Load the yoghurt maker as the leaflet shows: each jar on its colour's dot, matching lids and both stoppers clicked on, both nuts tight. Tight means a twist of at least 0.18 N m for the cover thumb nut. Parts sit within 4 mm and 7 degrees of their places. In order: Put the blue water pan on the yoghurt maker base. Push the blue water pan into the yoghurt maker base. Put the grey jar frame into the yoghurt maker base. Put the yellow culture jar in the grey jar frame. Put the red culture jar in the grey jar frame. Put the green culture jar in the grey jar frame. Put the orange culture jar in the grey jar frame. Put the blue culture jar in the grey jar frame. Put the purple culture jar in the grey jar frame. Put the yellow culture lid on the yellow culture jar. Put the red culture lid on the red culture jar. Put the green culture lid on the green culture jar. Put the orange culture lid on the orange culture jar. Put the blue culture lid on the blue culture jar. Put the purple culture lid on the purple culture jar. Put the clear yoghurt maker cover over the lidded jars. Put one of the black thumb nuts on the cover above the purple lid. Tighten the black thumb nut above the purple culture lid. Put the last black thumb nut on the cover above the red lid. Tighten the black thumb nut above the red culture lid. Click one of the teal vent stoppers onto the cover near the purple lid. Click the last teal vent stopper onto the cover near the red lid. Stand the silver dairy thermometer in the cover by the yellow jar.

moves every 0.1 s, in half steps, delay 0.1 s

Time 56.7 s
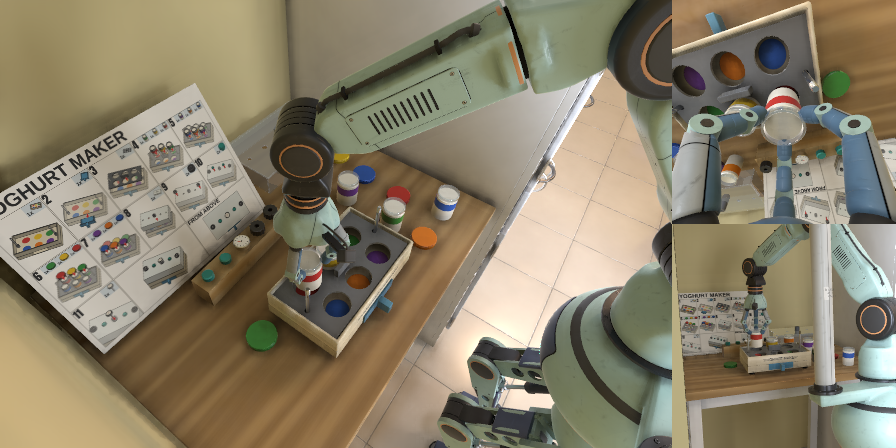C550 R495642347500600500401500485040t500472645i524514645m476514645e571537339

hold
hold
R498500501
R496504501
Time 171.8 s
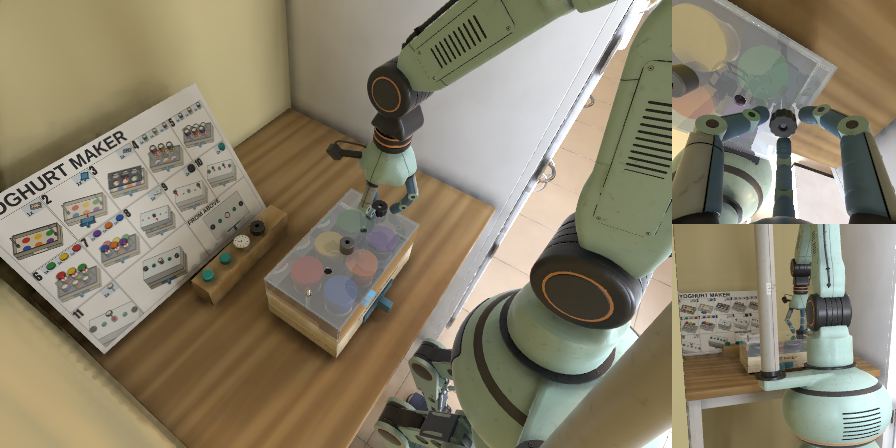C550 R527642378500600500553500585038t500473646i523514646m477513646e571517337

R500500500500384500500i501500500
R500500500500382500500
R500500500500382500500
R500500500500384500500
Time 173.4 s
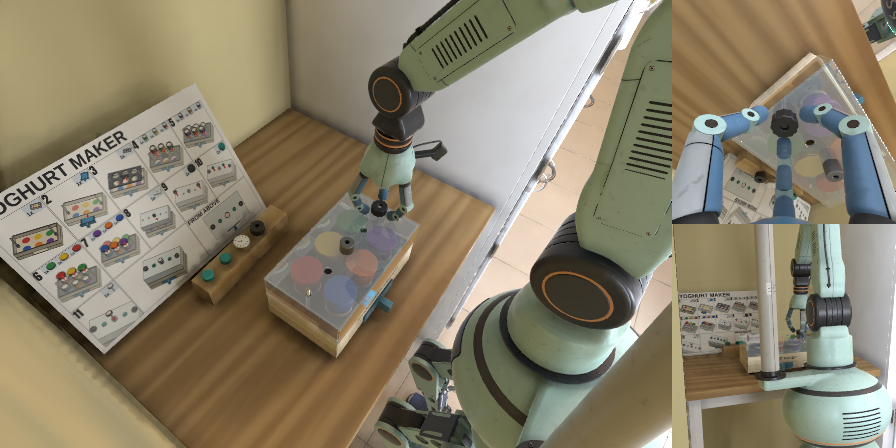C550 R527642378500600500482500402039t500472646i524514646m477514647e572517337

R500500500500428500500t500505500i495497500m505497500
R500500500500454500500i497498500m503498500
R500500500500474500500t500507498i491495497m509495497
Rt500504500i496498500m504498500
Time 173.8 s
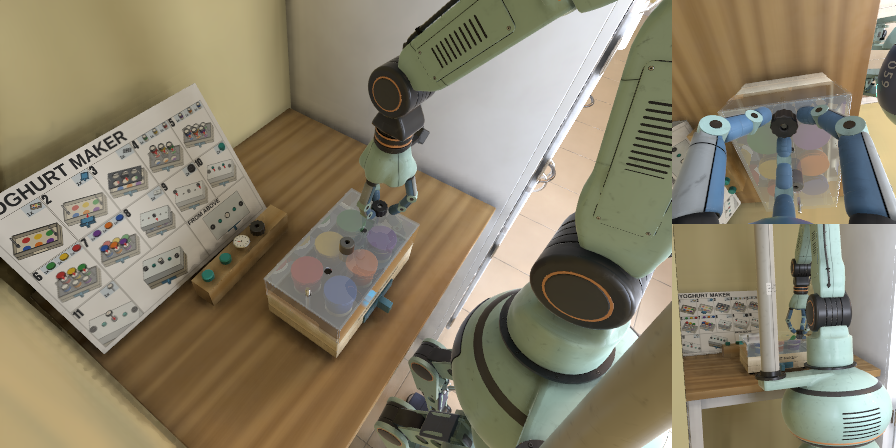C550 R527642378500600500527500404032t500476646i521512647m479512647e572517337

R500500500500498500500t500503501i497498501m499500501
Rt500505498i493496497m508495496
Rt500514493i481489489m520488488
R500500500500502500500t500516491i479488486m523487486
R500500500500512500500t500515492i481490488m521488488
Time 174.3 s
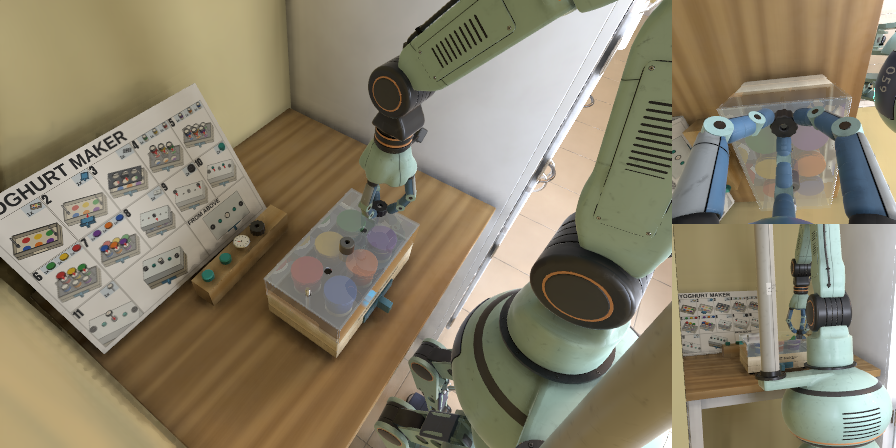C550 R527642378500600500531500405025t500480646i517510646m482510646e572517337

R500498500500526500500
R500498500500548500500i480490488m521488487
R500498500500570500500t500515492i479490488m522487487
R500498500500592500500
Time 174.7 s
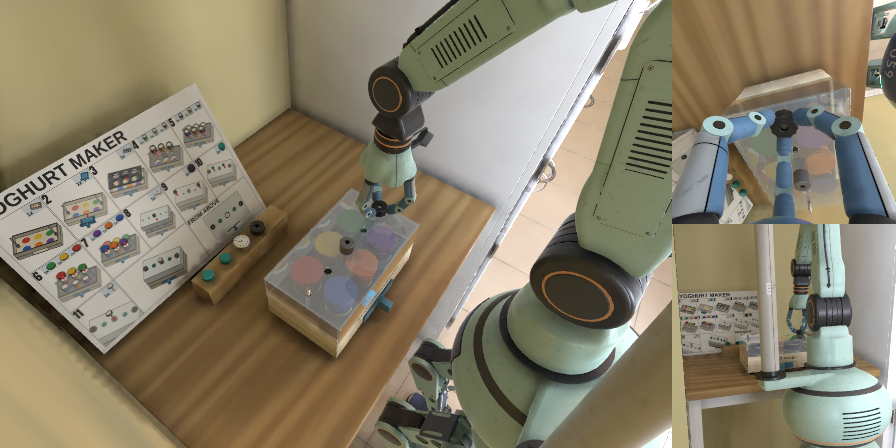C550 R527642378500600500511500401024t500480645i517509645m482511646e572517337

R500498500500608500500t500517491i477489486m524486485
R500498500500614500500t500519490i474487483m526484482
R500498500500616500500t500520489i473487482m527483481
R498498501500614500500
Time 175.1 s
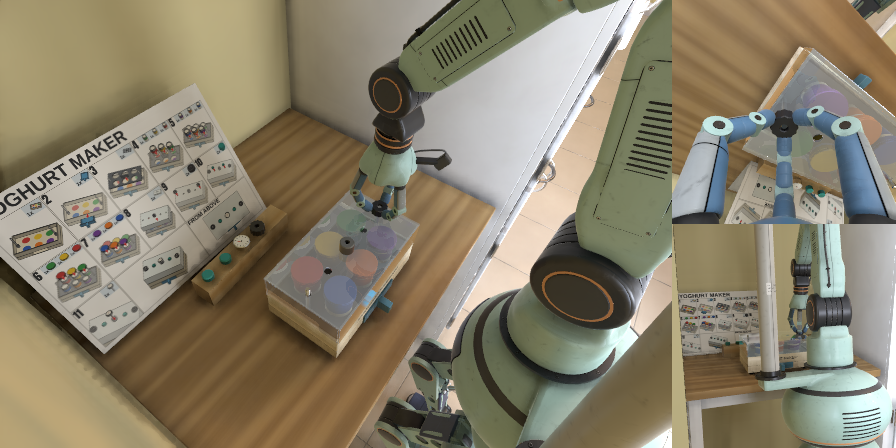C550 R527642378500600500438500421024t500481645i517509645m482511645e572517337

R498498501500616500500
R498498501500616500500
R501498502500614500500
R501498502498616501500
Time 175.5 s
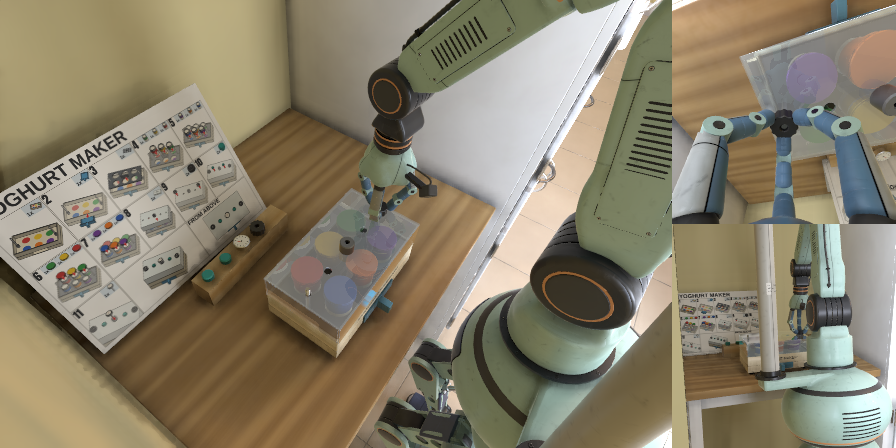C550 R527642378500600500400500496023t500481645i517509645m482510645e571517337

R500498503498614501500
R500498503500616500500
R501498502500618500500
R501498502500616500500
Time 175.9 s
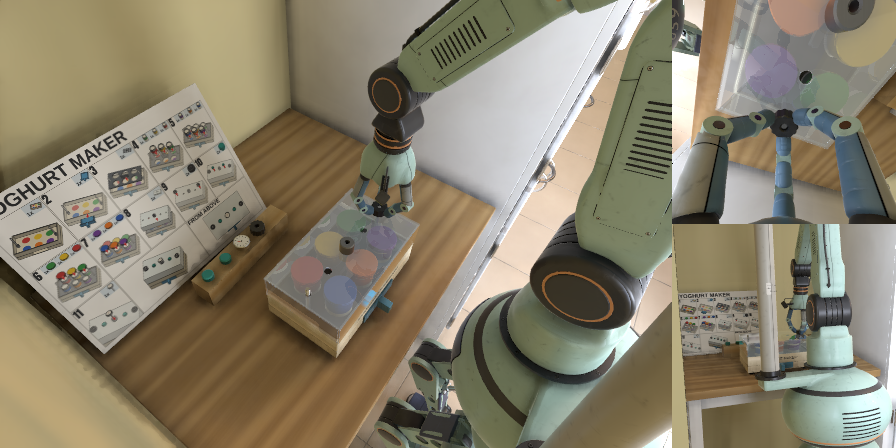C550 R527642378500600500433500574023t500481645i517509645m483510645e571517337

R501498502500616500500
R501498502500618500500i472488482m527485482
R501498502500614500500
R501498502500614500500
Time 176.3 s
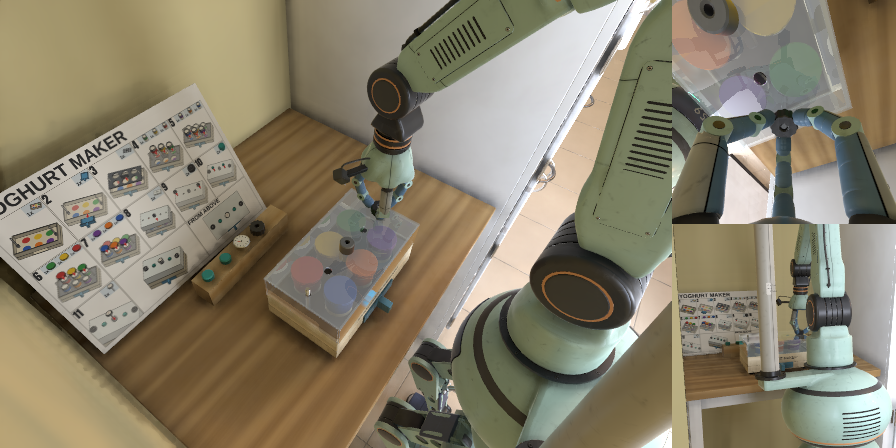C550 R527642378500600500515500599023t500480645i517509645m483509645e571517337

R501498502501616502500
R501498502501616502500
R503498500500616500500
R503498500500616500500
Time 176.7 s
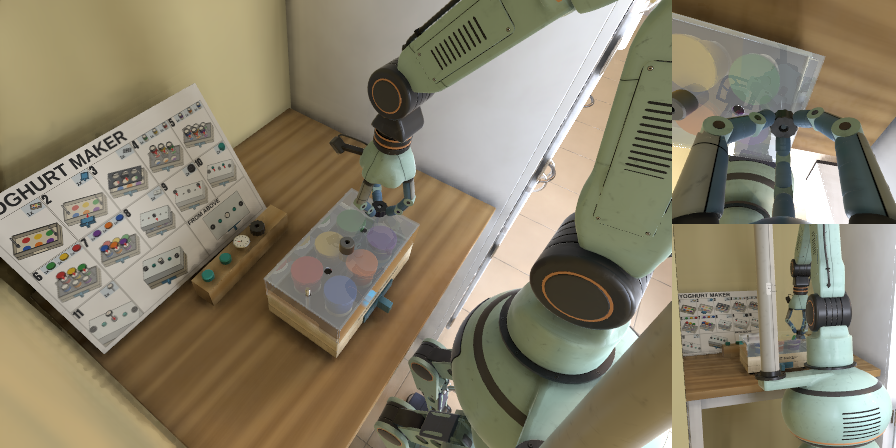C550 R527642378500600500585500553023t500480645i516510645m482509645e571517337

R501498502500614500500
R500498500500598500500i474486482m528486482
R500498500500578500500
R500498500500544500500
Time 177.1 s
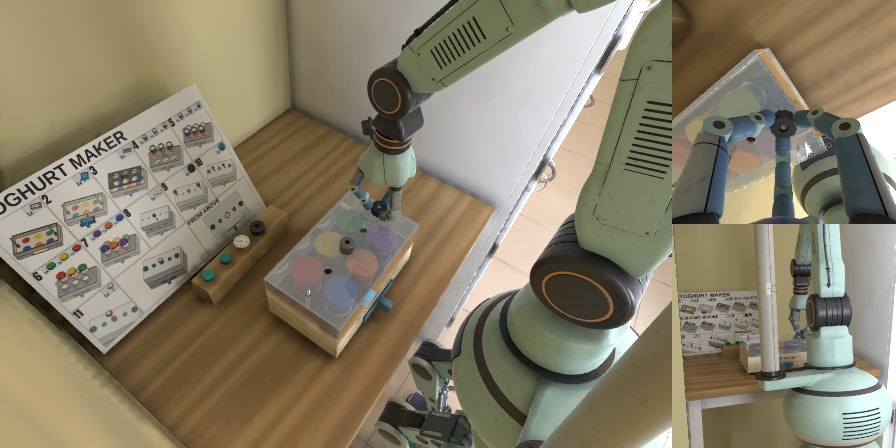C550 R527642378500600500598500482023t500481645i516511645m482509645e571517337

hold
R500498500500502500500
hold
Rt500515493i480488488m522490488
R500498500500494500500t500505498i493496497m508496497
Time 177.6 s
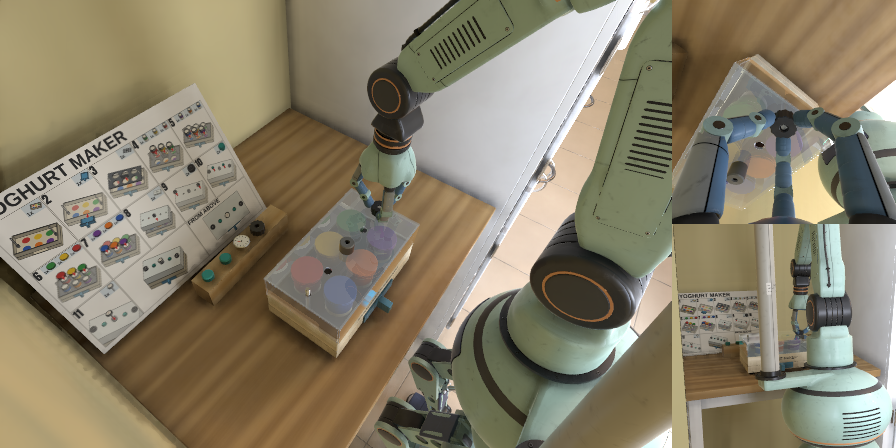C550 R527642378500600500589500455023t500481645i516510645m482509645e571517337

R500500500500484500500t500499500i501501500m499500500
R500500500500462500500t500497500i503501500m498502500
R500500500500436500500t500496500i503502500m497502500
R500500500500410500500
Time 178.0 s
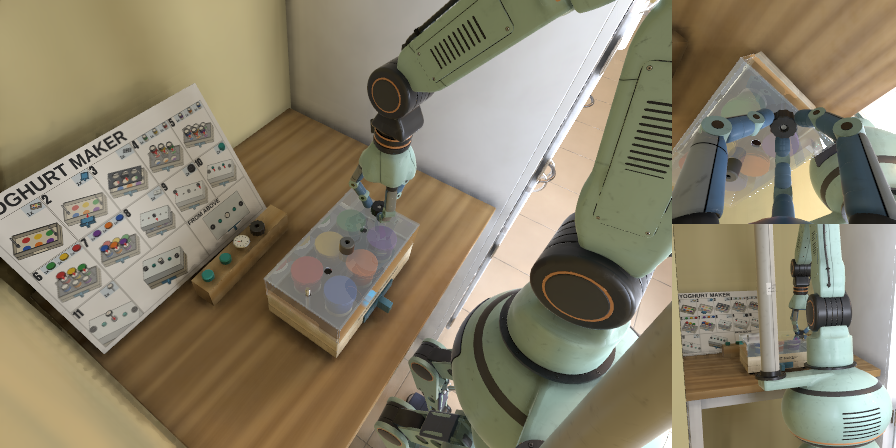C550 R527642378500600500595500469028t500478645i518512646m480510646e571517337

R502500499500392500500i503501500m498502500
R502500499500388500500t500498500i503501500m498502500
R500500500500384500500t500497501i504501501
R500500500500384500500
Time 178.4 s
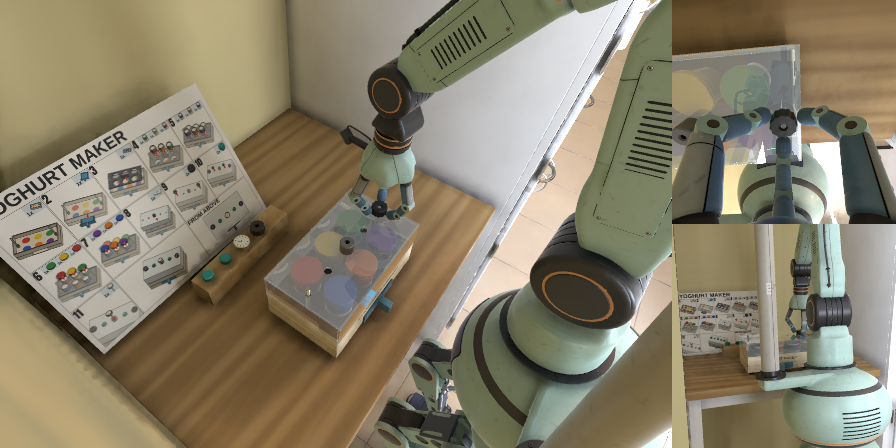C550 R527642378500600500590500543034t500475645i521513646m477512646e571517337

R500500500500384500500m499501501
R500500500500386500500
R500500500500382500500t500499500
R500500500500384500500
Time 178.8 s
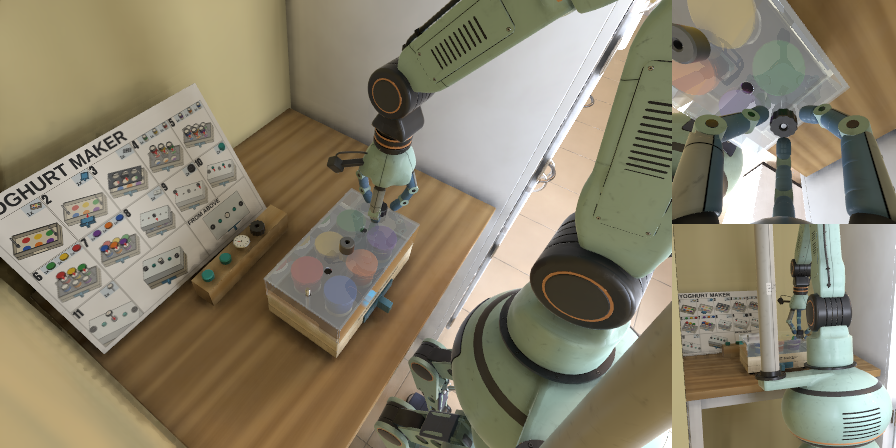C550 R527642378500600500524500597039t500473646i524514646m476514647e571517337

R500500500500384500500
R500500500500382500500
R500500500500382500500
R500500500502382499500
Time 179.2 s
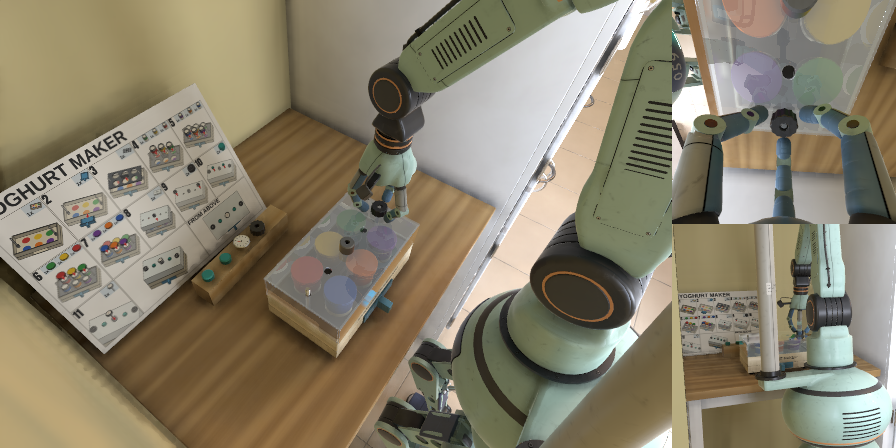C550 R527642378500600500441500581040t500472646i524514646m476514647e572517337

R500500500502386499500
R500500500500386500500
R500500500500386500500
R500500500502384499500
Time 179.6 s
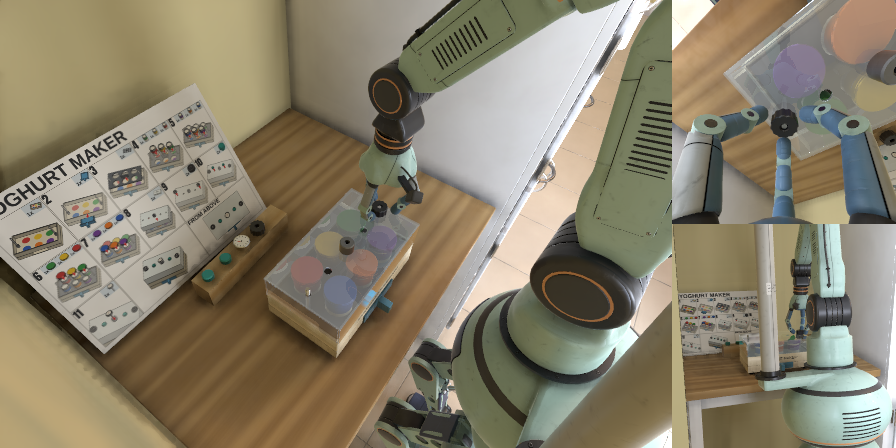C550 R527642378500600500400500506040t500472646i524514646m476514647e572517337

R500500500502384499500
R500500500500384500500
R500500500500382500500
R500500500502382499500
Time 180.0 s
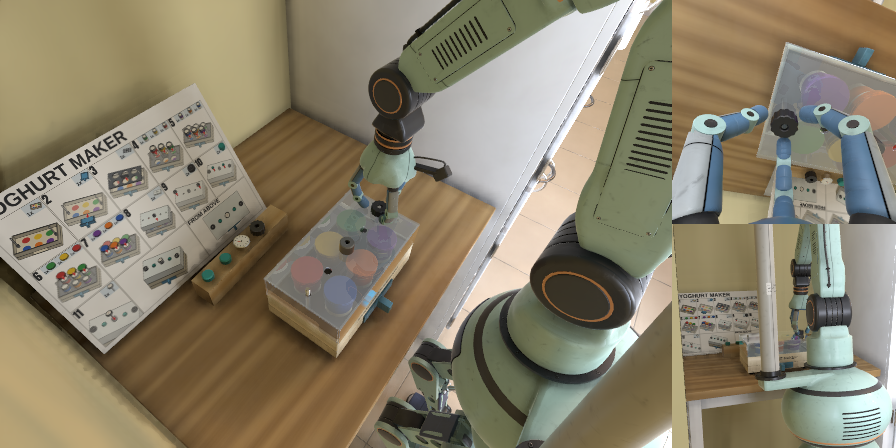C550 R527642378499600500432500427040t500472646i524514646m476514647e572517337

R500500500502386499500
R500500500500406500500
R500500500500430500500t500505500i495497500m506497500
R500500500500454500500t500511500i490494500m511494500
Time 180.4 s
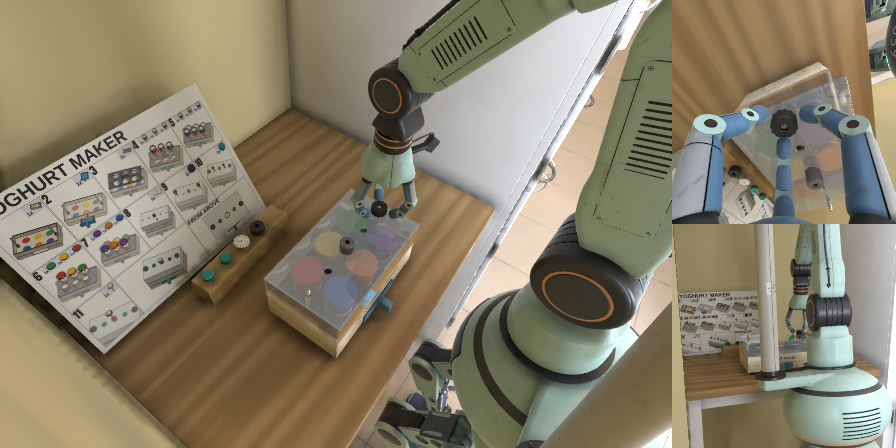C550 R527642378500600500507500400040t500472646i524514646m476514647e571517337

R500500500500474500500t500507500i495497500m505497499
R500500500500488500500t500507497i491495496m510494495
Rt500512494i483490490m519490489
Rt500519490i475485483m527485483
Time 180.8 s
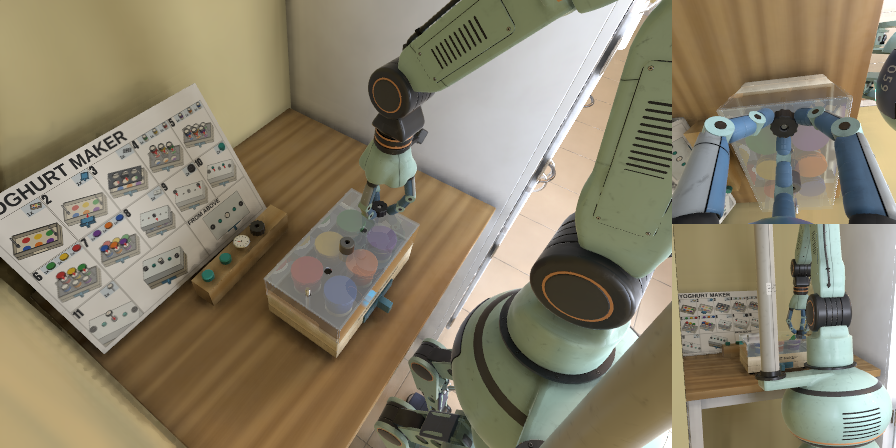C550 R527642378500600500531500405026t500479646i518511647m481510647e571517337

Rt500519490m527486483
R501498502500502500500t500520489i475485483m527486482
R501498502500512500500
R500498500500526500500t500521488i473484481m529484480
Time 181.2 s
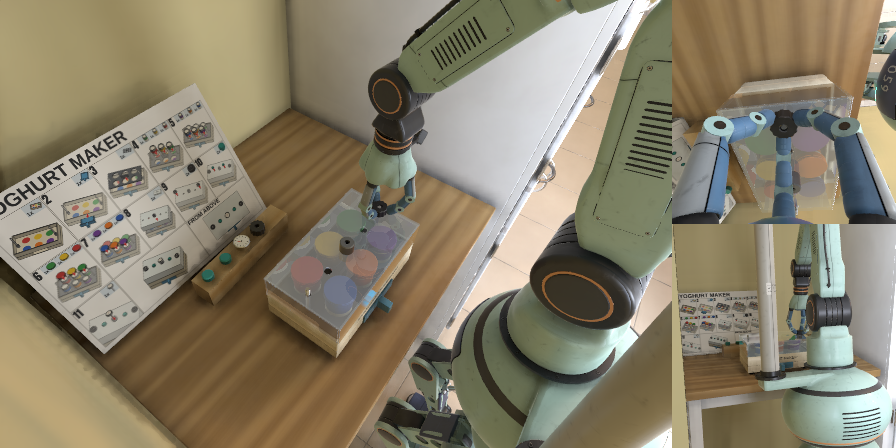C550 R527642378500600500530500405023t500481645i516510646m483509646e571517337

R500498500500548500500t500521489
R501498502500568500500
R501498502500582500500
R500498500500592500500
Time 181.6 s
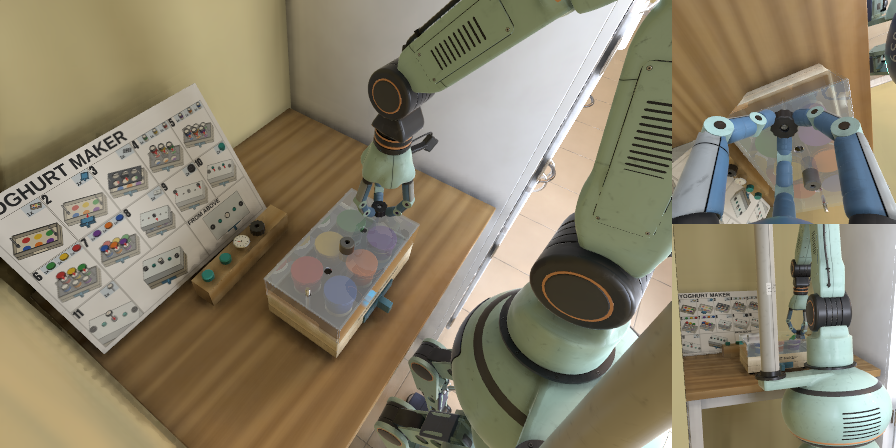C550 R527642378500600500496500400023t500481645i517510646m483510646e571517337

R500498500500596500500
R501498502500596500500
R501498502500596500500
R500498500500594500500
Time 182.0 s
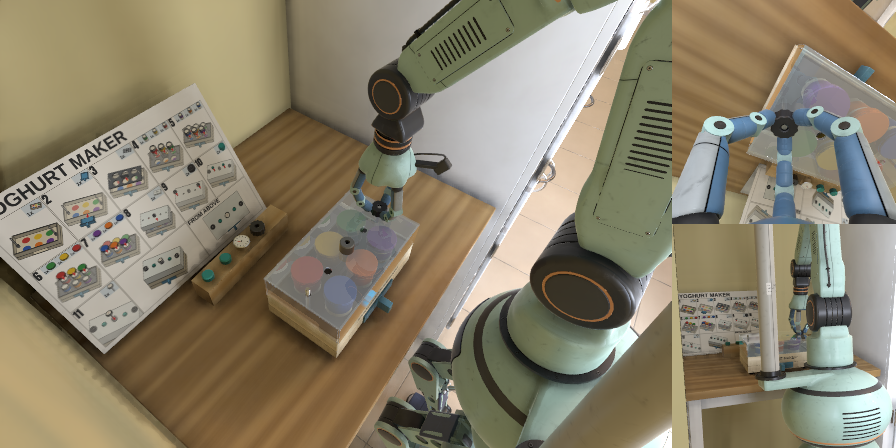C550 R527643378500600500432500427023t500481645i517509646m484510646e571517337

R500498500500592500500
R501498502500588500500
R501498502500580500500m527483481
R500498500500570500500
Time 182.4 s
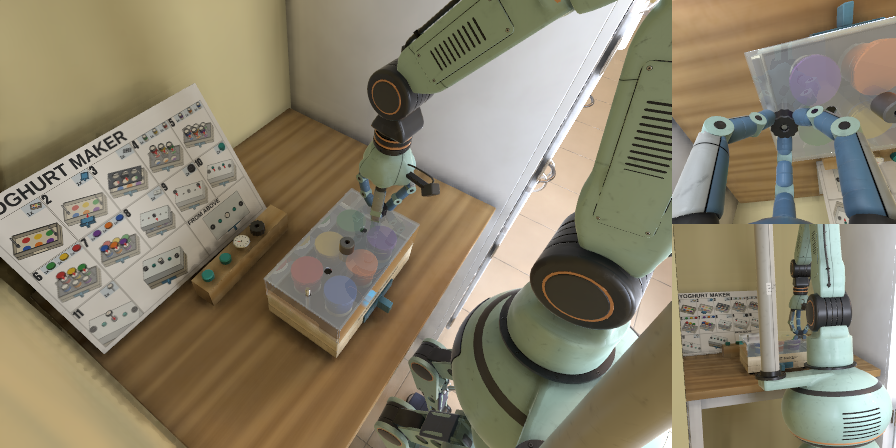C550 R527643378500600500401500486022t500481645i517509646m484510646e571517337

R500498500500564500500
R501498502498564501500
R501498502498564501500i471486481
R500498500500564500500
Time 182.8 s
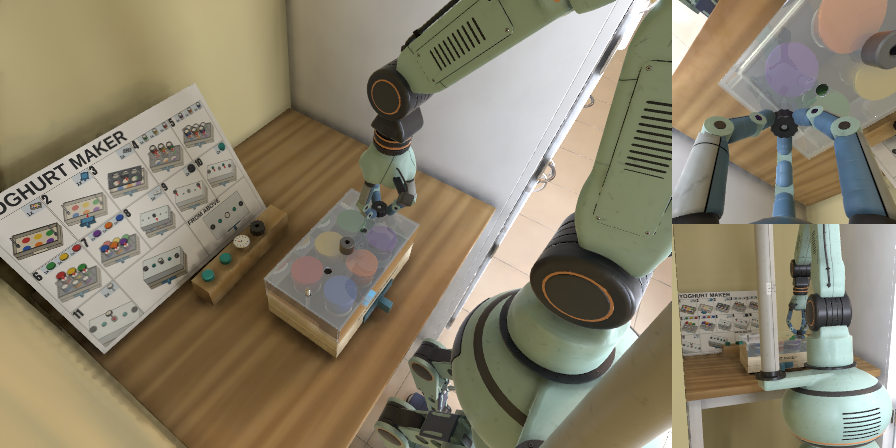C550 R527643378500600500407500537022t500481645i517509646m484510646e571517337

R500498500500564500500
R501498502500566500500
R501498502500566500500
R500498500500564500500
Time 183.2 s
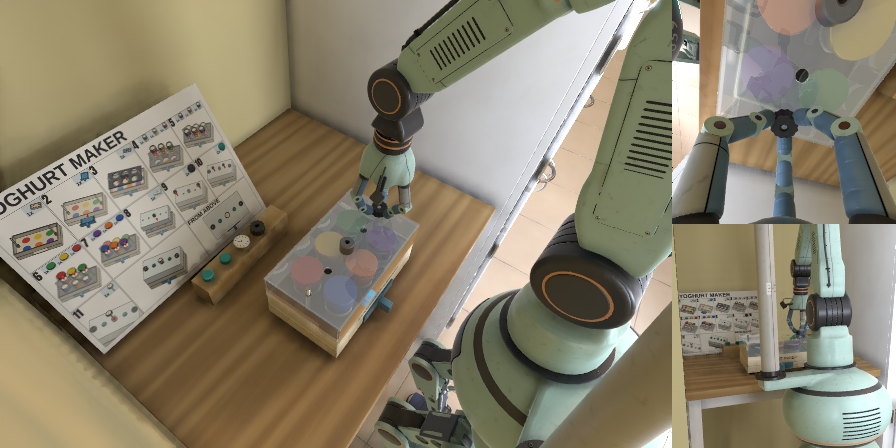C550 R527643378500600500436500577022t500481645i517509646m484510646e571517337

R500498500500564500500m526482481
R501498502501564502500
R501498502501564502500
R500498500500562500500i469488480
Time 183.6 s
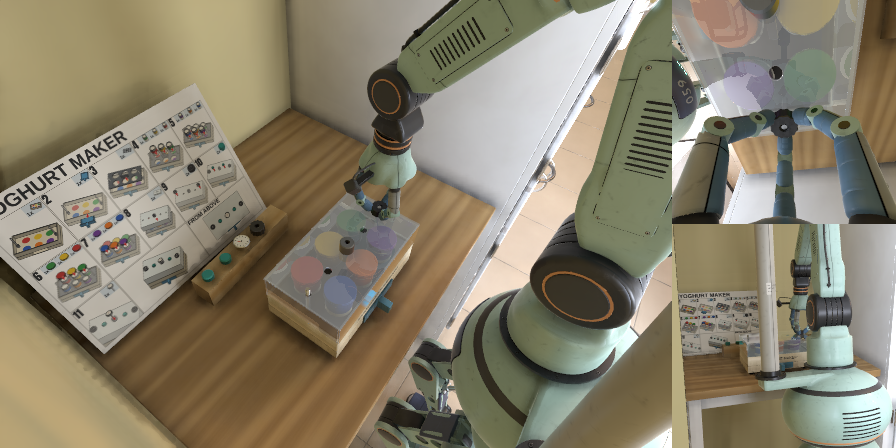C550 R527643378500600500479500598022t500481645i518508646m485511646e571517337

R498498501500548500500i468490480m523480482
R498498501500532500500
R500500500500488500500
Ri467492480m522478482
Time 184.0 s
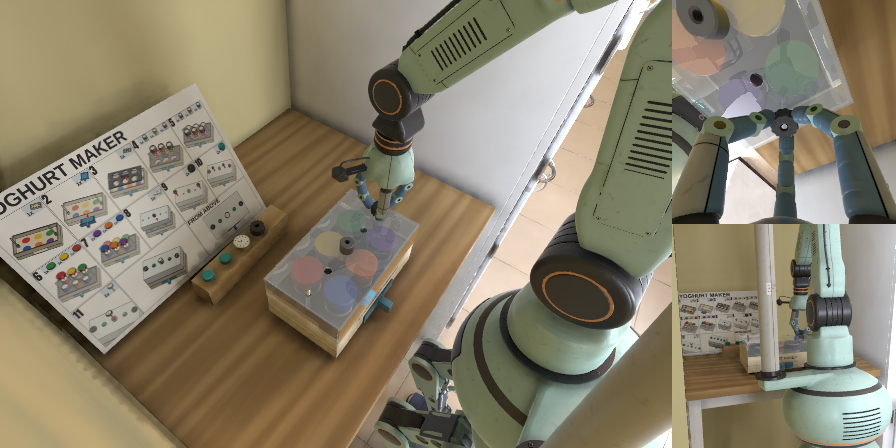C550 R527643378500600500514500599023t500481645i519507646m486512646e571517337

hold
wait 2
Rt500512495i482493491m514488492
R500498500t500501500i498499500m502499500
R500494500t500498500i501501500m498501500
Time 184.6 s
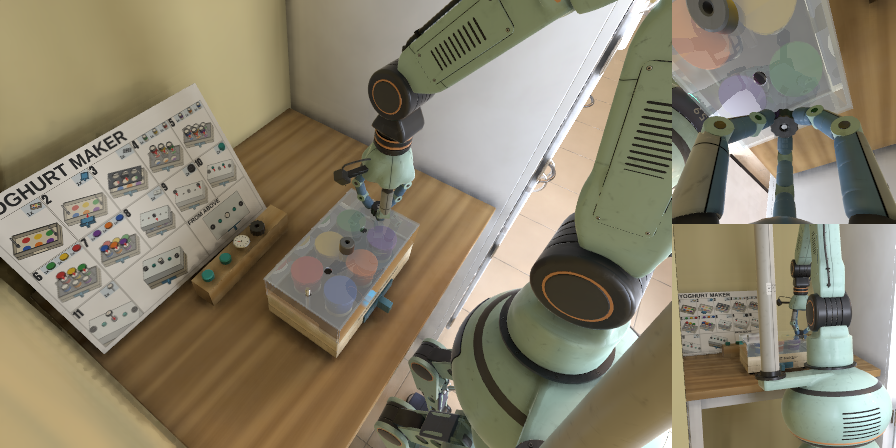C550 R527643378500600500503500600023t500480646i518508646m484511646e571517337

R500490500t500496500i503502500m497501500
R500478500500498500500t500494499i504504499m494503499
R497466500500492500500t500494500i504504500m493503500
R480460501500474500500t500497500m495502500
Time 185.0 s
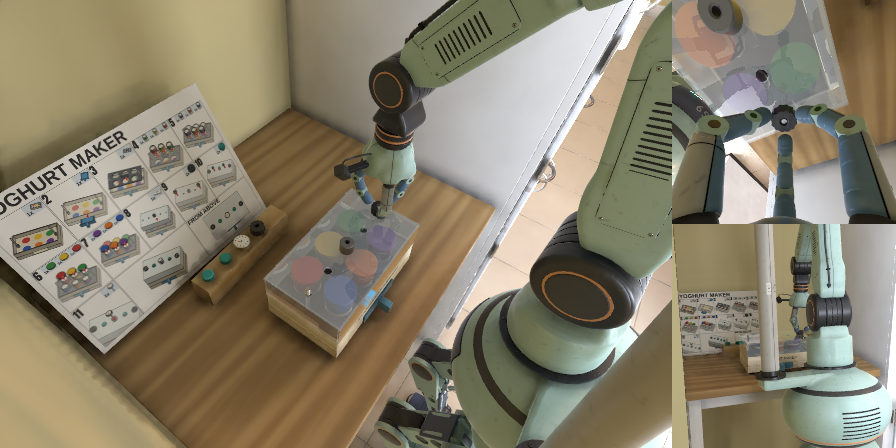C550 R527639378500600500502500600034t500475646i522511646m480513646e573516336

R457462502500454500500t500500501i500501500m498500500
R437484503500438500500m500499500
R426506502500428500500
R424518504500424500500
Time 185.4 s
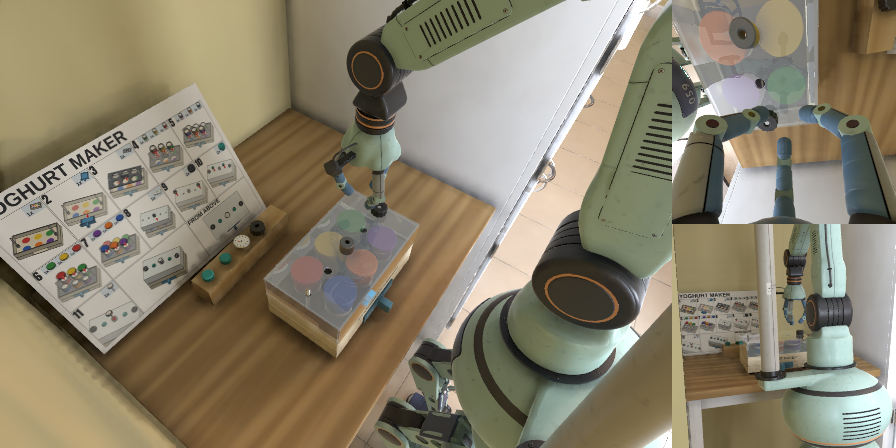C550 R517633379500600500465500594038t500473647i524513646m477514646e572516336

R430518504500424500500
R434518503500424500500
R436518502500424500500
R436516502498424501500
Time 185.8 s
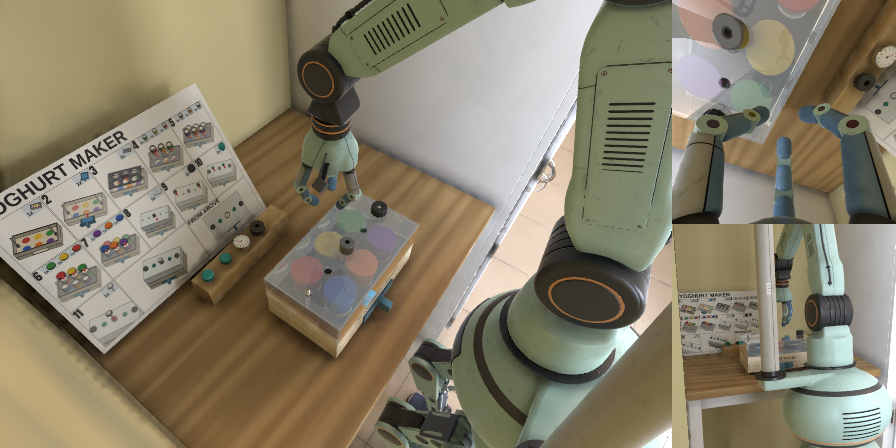C550 R501638379501600500419501558037t500473647i523513646m477514646e561520343

R437516503500424503500
R436518502501422502500
R436518502500424500500
R432518503500424500500
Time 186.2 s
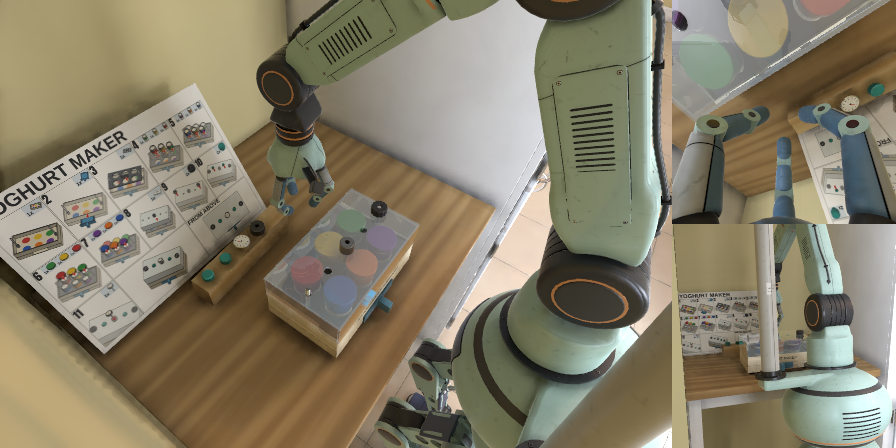C550 R487641380501600500400501503037t500473647i523513646m477514646e550525347

R430520504500424503500
R432532503500426503500
R436542502501430502500
R457544499500446500500
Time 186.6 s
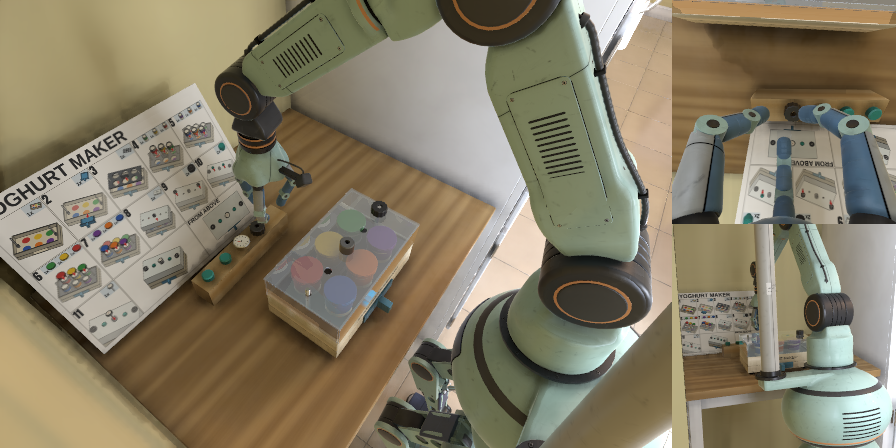C550 R472647381500600500414500449037t500473647i523513646m477514646e538533351

R482538500500466500500
R496522501501484502500
hold
hold
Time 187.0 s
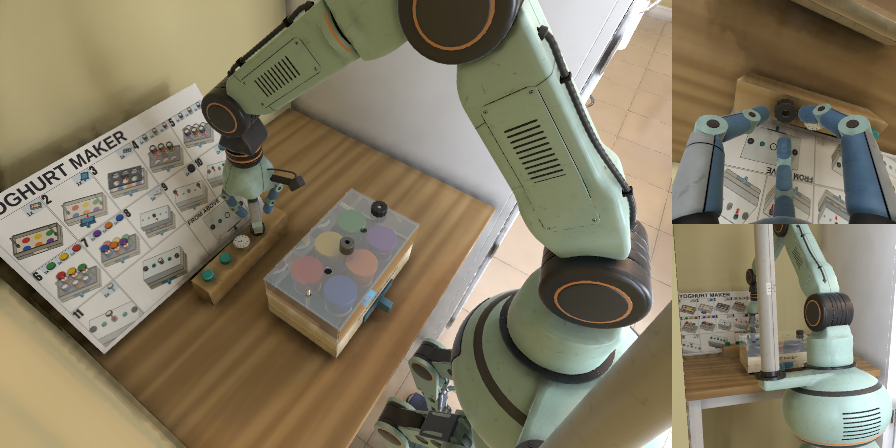C550 R468654381501600500427500431037t500473647i523513646m477514646e532539352

hold
R500516500
R500530497
R500534497
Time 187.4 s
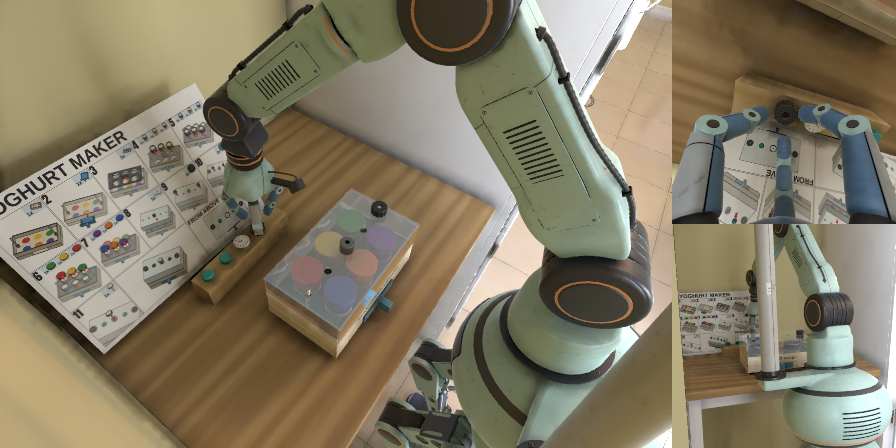C550 R468656380500600500427500431037t500473647i523513646m477514646e531539353

R500530500t500506500i495498500m505497500
R500520500t500503499i498499499m502499499
R500508500t500510496i488493495m512493495
R500502500t500504500i497498500m503498500
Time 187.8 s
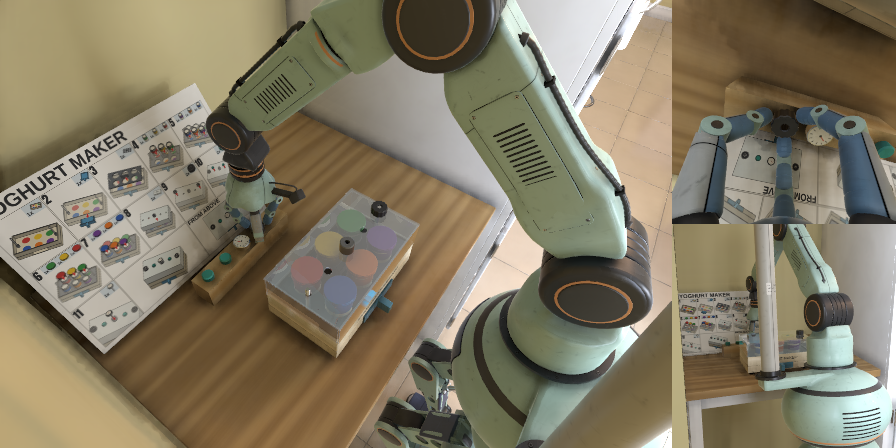C550 R468662380500600500427500431030t500478646i520512646m480512646e528542354

Rt500498501i502501501m498501501
Rt500507497i491495496m509495496
Rt500516492i479488488m521488488
Rt500521488i474485482m527485482
Rt500520489i475486483m525485483
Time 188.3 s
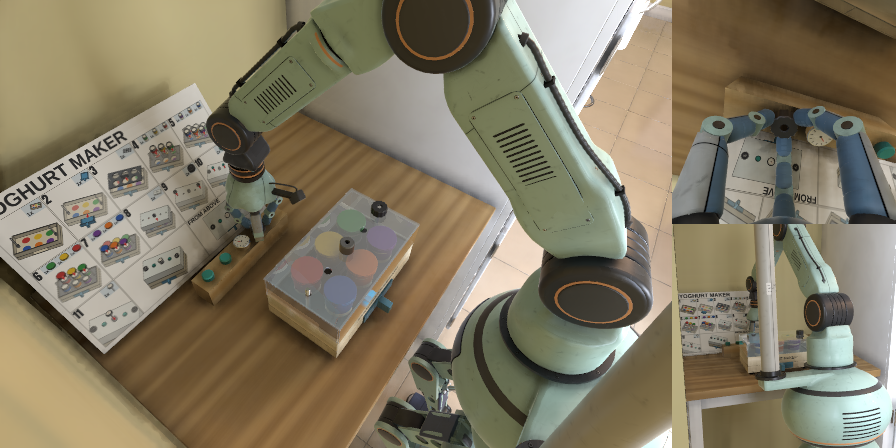C550 R468662380500600500427500431024t500480645i517510645m483510645e528542354

Ri475486484
hold
Ri476486484
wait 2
R502488499498496501500
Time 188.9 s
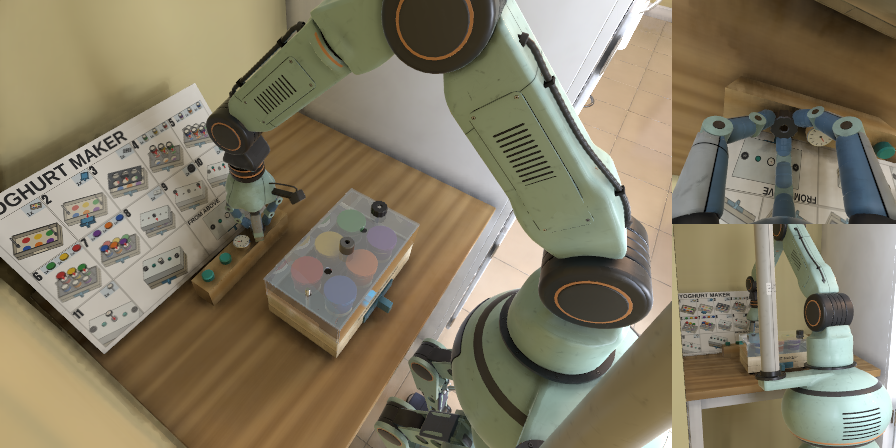C550 R468662380500600500427500431023t500481645i517510644m483510645e528542354

R502470499498490501500
R506446492500472500500
R510428481502452499500
R518428466500438500500
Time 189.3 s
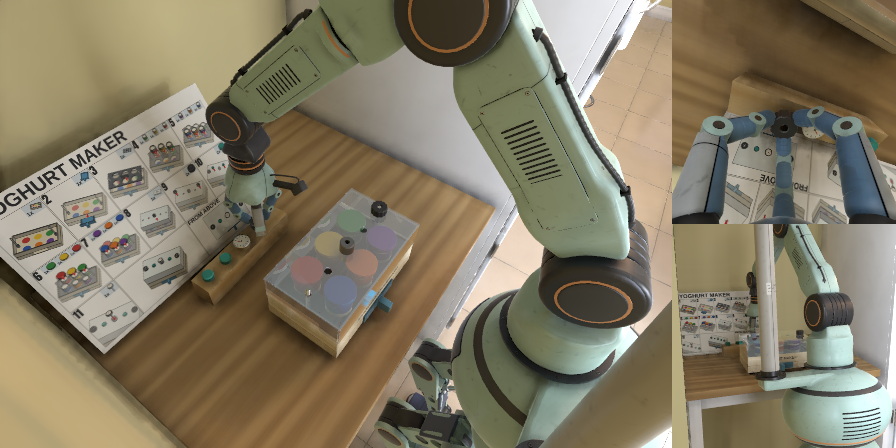C550 R469655379500600500435500424023t500481645i517510644m483510645e532538352

R527436454500428500500
R533450446500426500500
R536464441500426497500
R536476438500426497500
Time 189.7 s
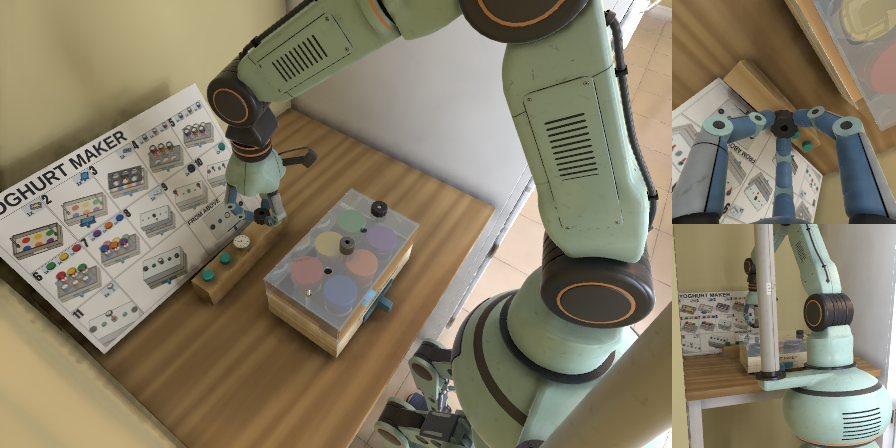C550 R474641370499600500481500402023t500481645i517510644m483510645e542529345

R535482436500426500500
R536486438500426500500
R538488436499428498500
R538488434499428498500
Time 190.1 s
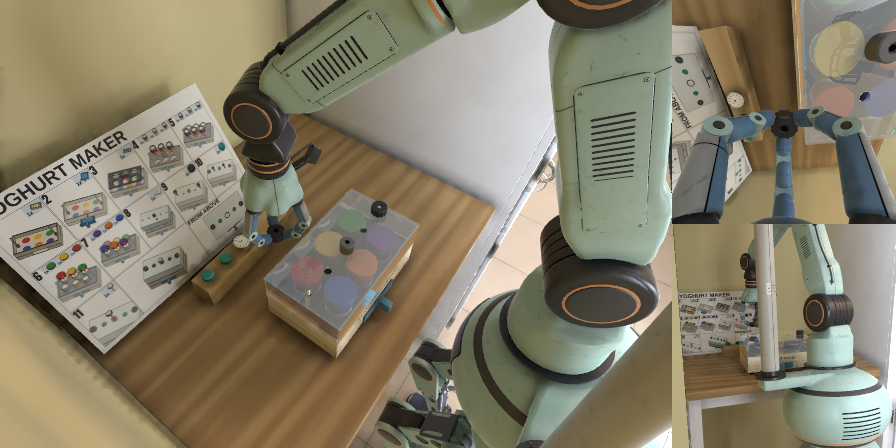C550 R482637356499600501537501407023t500481645i517510644m483510645e551523339

R540486430499428498500
R543486427499432498500
R543488430500438500500
R533490446500456500500
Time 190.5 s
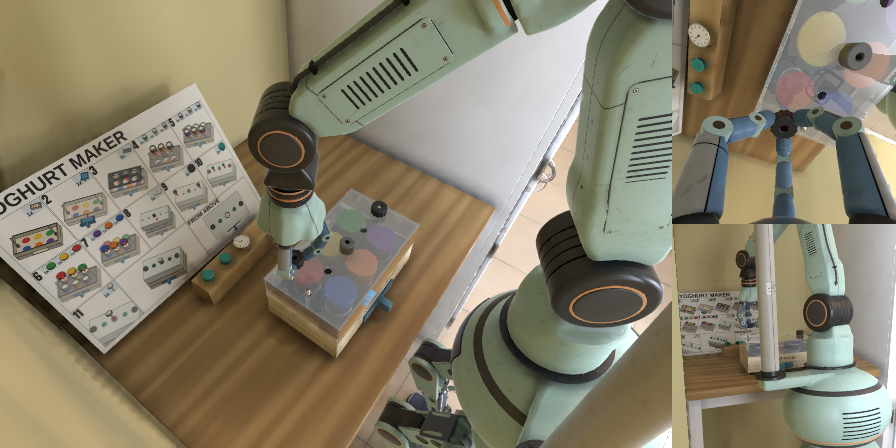C550 R491634341499600500580501440023t500481645i517510644m483510645e561519335

R520494465499474498500
R509498482
hold
R500500500497500500500
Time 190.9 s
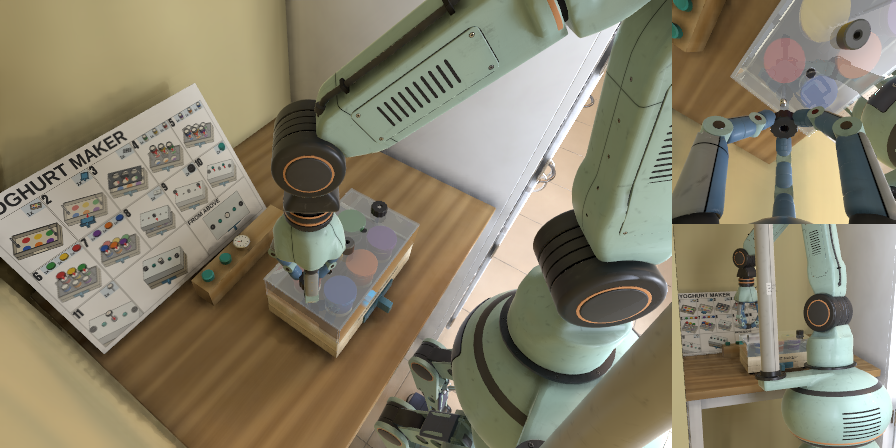C550 R496632332499600501592501460023t500481645i517510644m483510645e566517333

hold
R500500500500500500500
hold
hold
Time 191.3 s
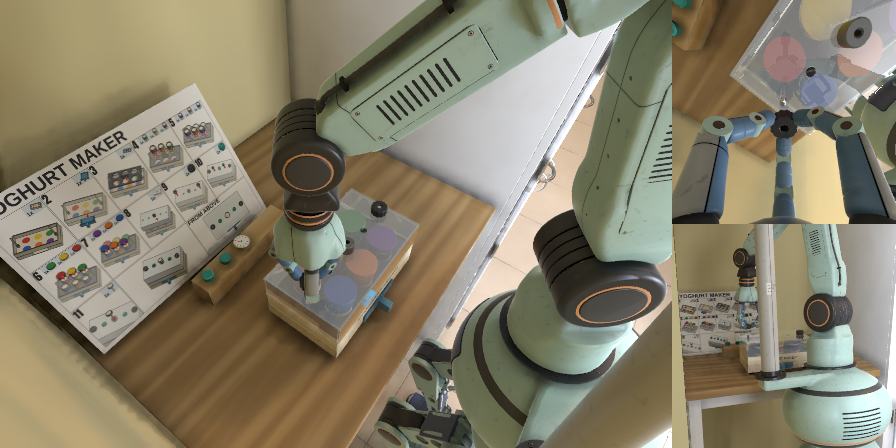C550 R496632332499600500592500460023t500481645i517510644m483510645e566517333

R500506503500496500500
R497512505500490500500
R496520508500486500500
R495524510500484500500
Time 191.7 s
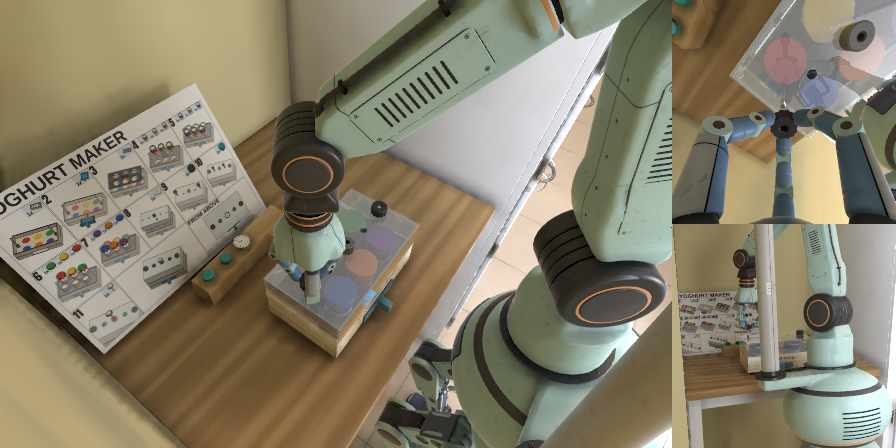C550 R496634333500600500593500463023t500481645i517510644m483510645e565518333

R498522507500488500500
R500518503
R500518500
R500518500
